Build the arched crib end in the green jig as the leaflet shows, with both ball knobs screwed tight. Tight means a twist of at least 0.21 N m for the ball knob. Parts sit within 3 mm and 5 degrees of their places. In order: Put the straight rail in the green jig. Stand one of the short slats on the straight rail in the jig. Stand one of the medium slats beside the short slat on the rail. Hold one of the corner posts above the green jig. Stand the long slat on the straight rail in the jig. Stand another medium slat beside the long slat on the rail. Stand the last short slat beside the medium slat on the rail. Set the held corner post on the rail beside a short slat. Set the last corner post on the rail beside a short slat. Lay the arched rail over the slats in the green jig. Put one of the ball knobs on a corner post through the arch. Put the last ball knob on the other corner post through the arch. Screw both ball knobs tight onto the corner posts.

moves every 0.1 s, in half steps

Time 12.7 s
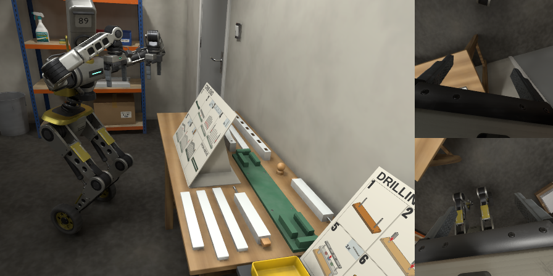C525 R403592581500600500470500405110e360570533 L431602663500600500530500595110e425575729

hold
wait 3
E494500
E473500
E442500
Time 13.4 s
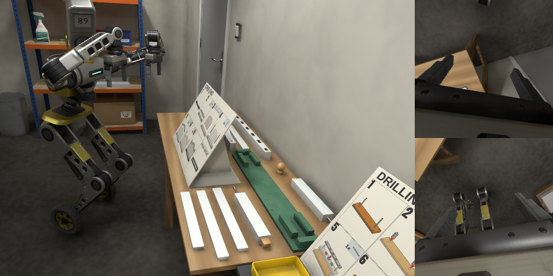C525 R403592581500600500470500405110e360570533 L431602663500600500530500595110e425575729

E410500
E391500
E390500
E409500
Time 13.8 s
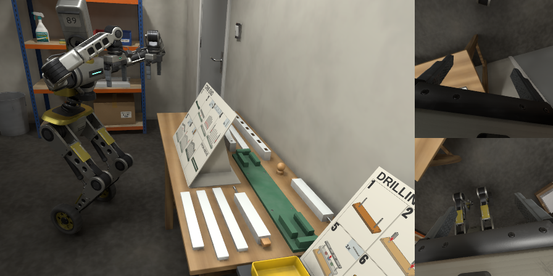C525 R403592581500600500470500405110e360570533 L431602663500600500530500595110e425575729

E442500
hold
hold
hold
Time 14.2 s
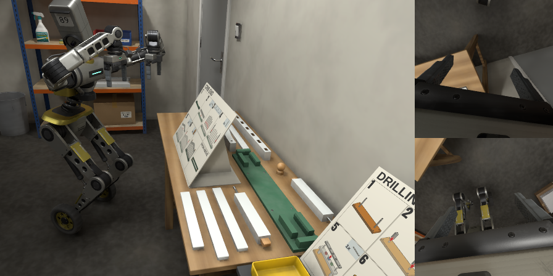C525 R403592581500600500470500405110e360570533 L431602663500600500530500595110e425575729

hold
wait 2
E502502
E518515
E547538
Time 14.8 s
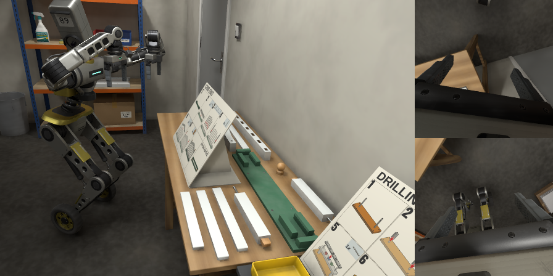C525 R403592581500600500470500405110e360570533 L431602663500600500530500595110e425575729

E581567
E609590
E624602
E621600
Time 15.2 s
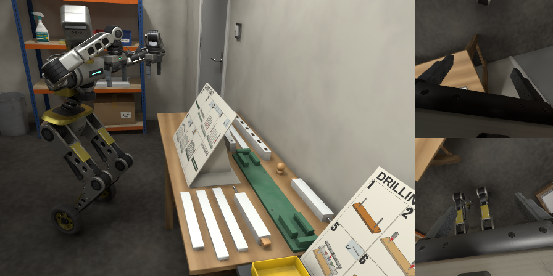C525 R403592581500600500470500405110e360570533 L431602663500600500530500595110e425575729

E602584
E569557
hold
hold
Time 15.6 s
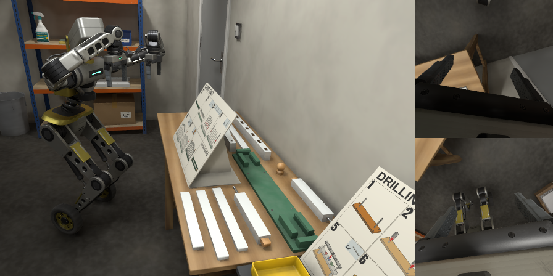C525 R403592581500600500470500405110e360570533 L431602663500600500530500595110e425575729

hold
hold
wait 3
E512501
E538503
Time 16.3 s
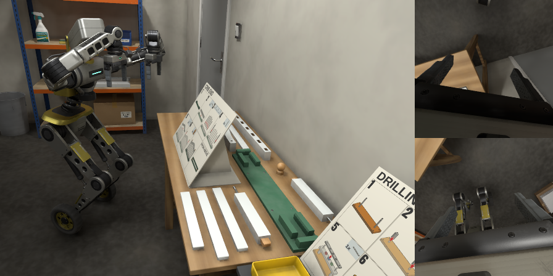C525 R403592581500600500470500405110e360570533 L431602663500600500530500595110e425575729

E572506
E599508
E609509
E598508
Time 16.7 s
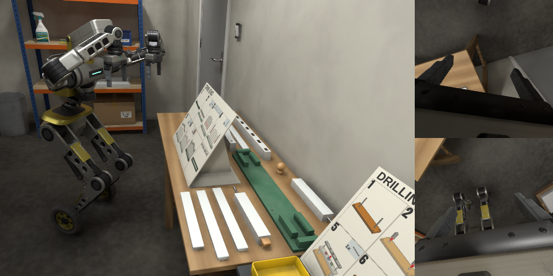C525 R403592581500600500470500405110e360570533 L431602663500600500530500595110e425575729

E568505
hold
hold
hold
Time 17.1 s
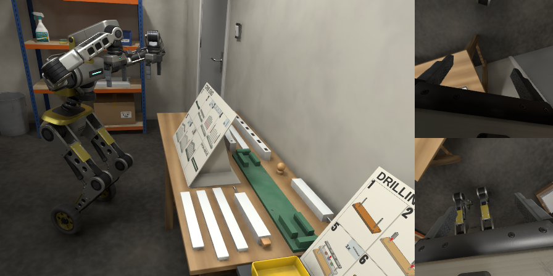C525 R403592581500600500470500405110e360570533 L431602663500600500530500595110e425575729

hold
hold
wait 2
R500496500 L500496500
R500488500e500488500 L500488500e500488500
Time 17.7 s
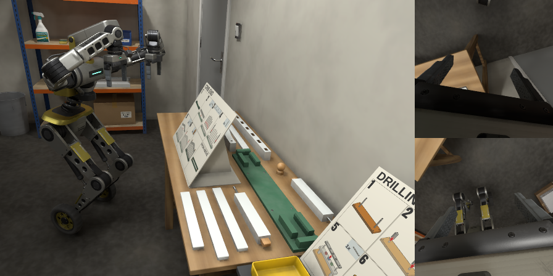C525 R403592581500600500470500405110e360570533 L431601663500600500530500595110e425575729

R500478500e500478500 L500478500e500478500
R500468500e500468500 L500468500e500468500
R500460500e500462500 L500460500e500462500
R500452500e501454502 L500452500e499454498
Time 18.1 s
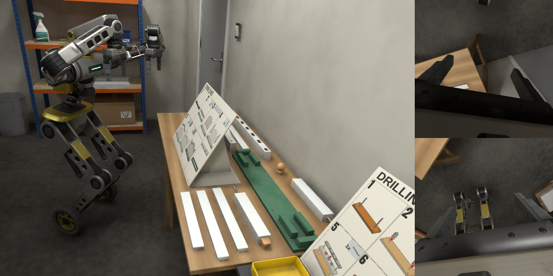C525 R403584581500600500470500405110e360563534 L431593663500600500530500595110e425568729

R500450500e501454502 L500450500e499454498
R500454500e501458502 L500454500e499458498
R500462500e500462500 L500462500e500462500
R500462500e500462500 L500464500e500462500
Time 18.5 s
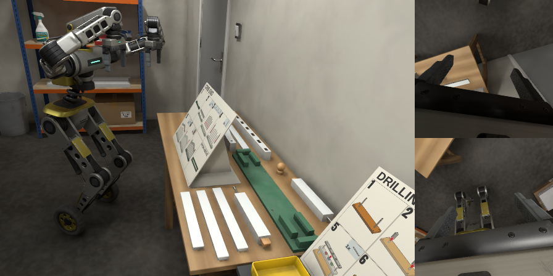C525 R403574581500600500470500405110e360554534 L431584663500600500530500595110e425559729

R500462500e500462500 L500464500e500462500
R500462500e500462500 L500462500e500462500
R500464500e500462500 L500462500e500462500
R500464500e500462500 L500462500e500462500
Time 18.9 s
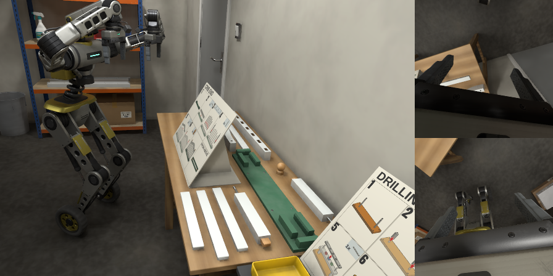C525 R403566581500600500470500405110e360546534 L431576663500600500530500595110e425551729

R500464500e500462500 L500464500e500464500
R500462500e500462500 L500464500e500464500
R500462500e500462500 L500464500e500462500
R500462500e500462500 L500462500e500462500
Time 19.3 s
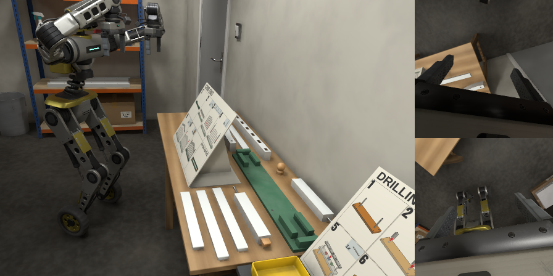C525 R403558581500600500470500405110e360538534 L431568663500600500530500595110e425543729

R500464500e500464500 L500464500e500462500
R500462500e502464499 L500462500e500462500
R500460500e500460500 L500460500e500460500
R500460500e500458500 L500460500e500460500
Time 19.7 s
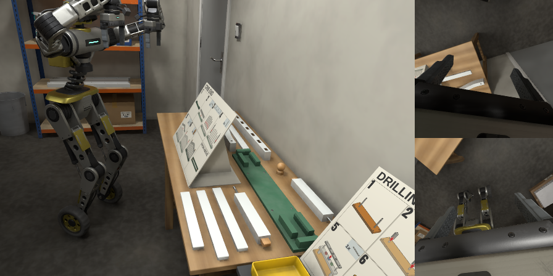C525 R403550581500600500470500405110e360530534 L431559663500600500530500595110e425535729

R500460500e500460500 L500460500e500460500
R500460500e500460500 L500460500e500460500
R500462500e500460500 L500460500e500460500
R500460500e500460500 L500460500e500460500
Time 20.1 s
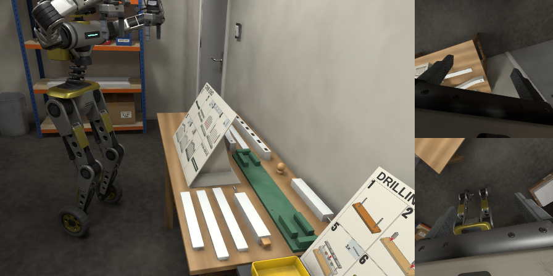C525 R403541581500600500470500405110e360521534 L431551663500600500530500595110e425526729

R500464500e500462500 L500464500e500462500
R500472500e499466498 L500472500e501466502
R500482500e499474496 L500482500e501476504
hold
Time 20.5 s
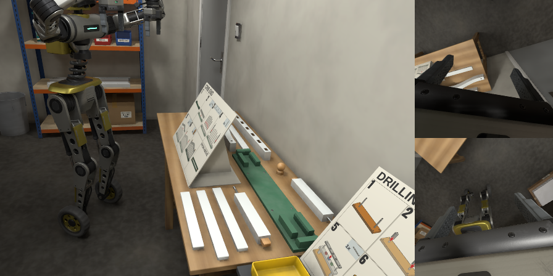C525 R403536581500600500470500405110e360514533 L431546663500600500530500595110e425519729

hold
hold
hold
hold
E500498
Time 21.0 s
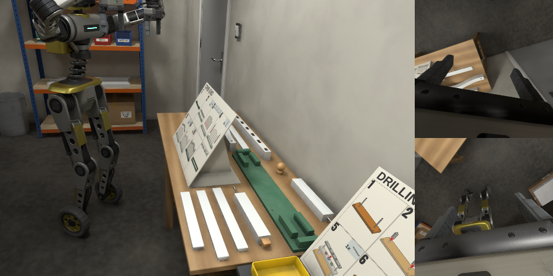C525 R403536581500600500470500405110e359514533 L431546663500600500530500595110e425519729

E496482
E490452
E484419
E479396
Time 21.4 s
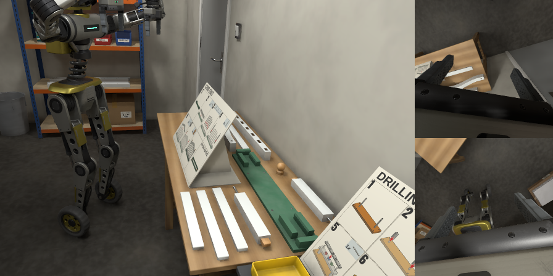C525 R403536581500600500470500405110e360514533 L431546663500600500530500595110e425519729

E479392
E482409
E488442
hold
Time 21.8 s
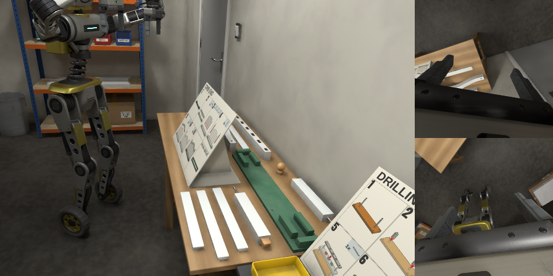C525 R403536581500600500470500405110e360514533 L431546663500600500530500595110e425519729

hold
hold
hold
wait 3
B501500495
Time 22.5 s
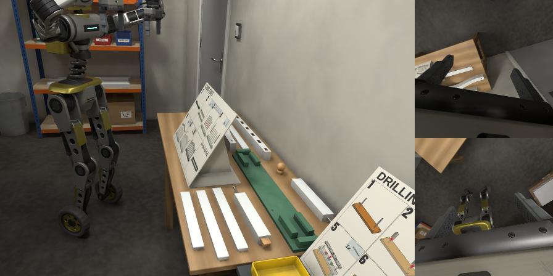C525 R403536581500600500470500405110e360514533 L431546663500600500530500595110e425519729

B502500487
B503500477
R499500498 B505500468
B506500459
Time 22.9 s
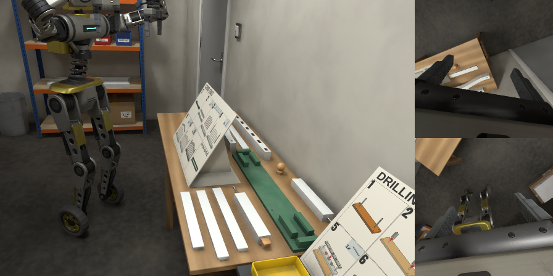C525 R399536575500600500463500407110e353514531 L433546655500600500537500593110e431519723

L501500497 B508500450
B509499443
R499500498 B510499437
B510499431
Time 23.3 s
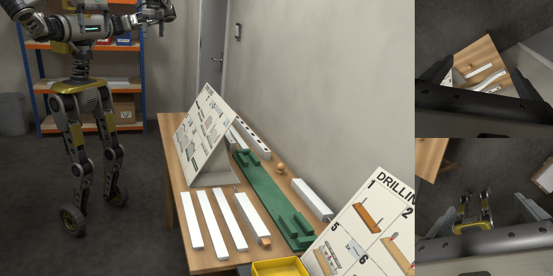C525 R388536563500600500447500415110e337514528 L436546635500600500553500585110e445519704

B511499425
B512499422
B512499419
B512499418
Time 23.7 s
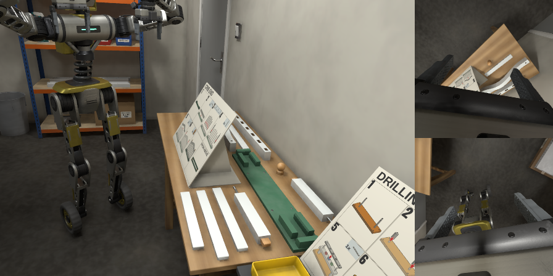C525 R370536550500600500429500430110e312514528 L434546609500600500571500570110e458519674

B512499417
L498498499 B512500418
B512500420
L500500500 B512499423
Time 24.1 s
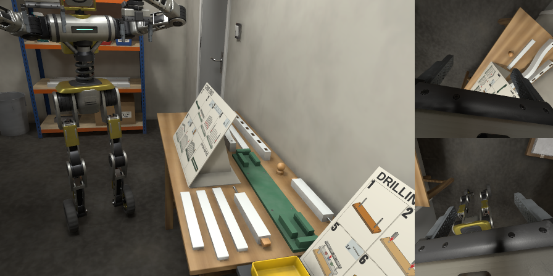C525 R349536541500600500414500449110e288514534 L425545583500600500586500551110e465519640

B511499427
B510499432
B509499438
L501500502 B509500445
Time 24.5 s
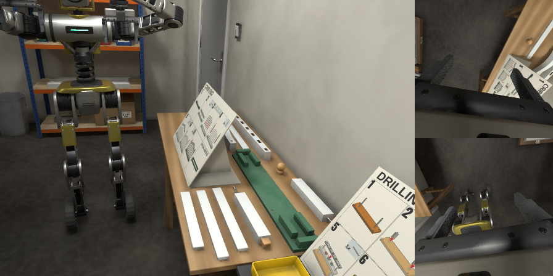C525 R331536538500600500406500467110e268514543 L413546564500600500594500533110e464519611

B507500453
B506500461
B504500470
B503500480
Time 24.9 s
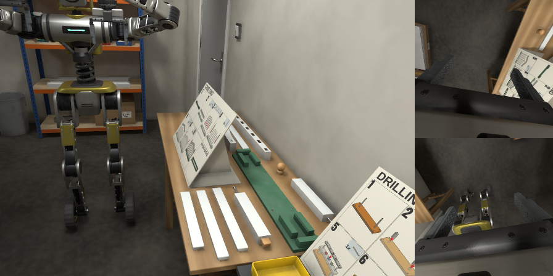C525 R321536538500600500403500478110e258514551 L406546555500600500597500523110e460519595

R502500500 L502500500 B502500489
R504500500 L502500502 B503500497
B508500500
L502500500 B516500501
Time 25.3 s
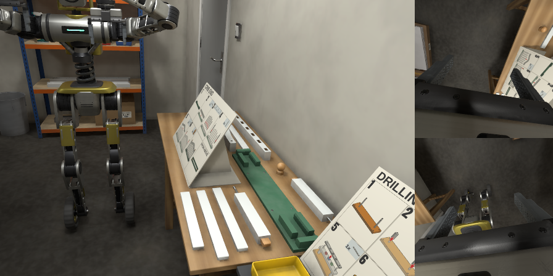C525 R321536536500600500402500479110e258514550 L406545553500600500598500521110e460519591

B526500500
B535500500
B543500500
B550500500
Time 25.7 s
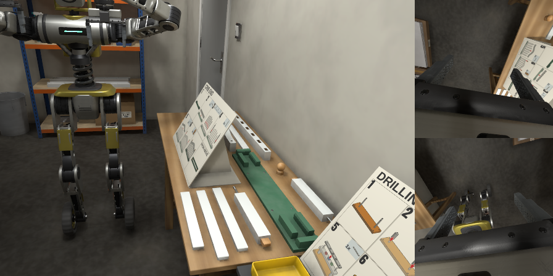C525 R323536523500600500402500479110e261514537 L409545540500600500598500522110e463519578

B556500500
B561500500
B565500501
B568500501
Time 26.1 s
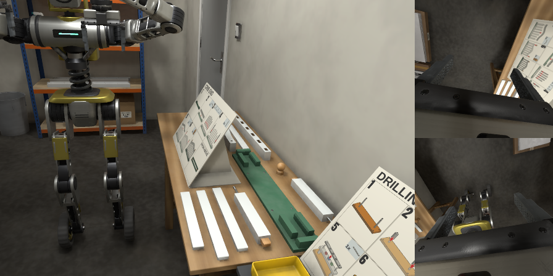C525 R330536495500600500402500478110e266514512 L415545511500600500598500522110e469519553

B570500501
B571500500
B571500500
B569500500
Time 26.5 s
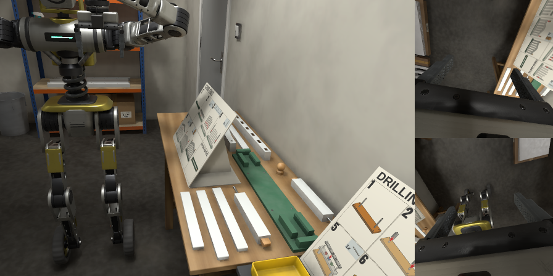C525 R337536465500600500402500478110e273514482 L422546481500600500598500522110e475519523

B566500501
B563500501
B558500500
B553500500
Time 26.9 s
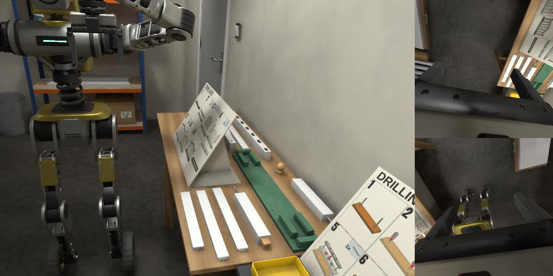C525 R342536439500600500402500478110e279514455 L428546455500600500598500522110e481519497

B546500500
B538500501
B530500500
B522500500
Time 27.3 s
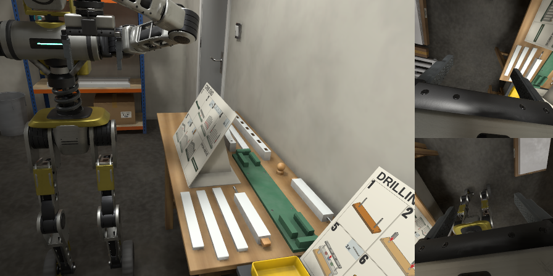C525 R346536424500600500402500478110e283514438 L431546440500600500598500522110e485519480

B513500500
B505500501
B501500505
B502500511
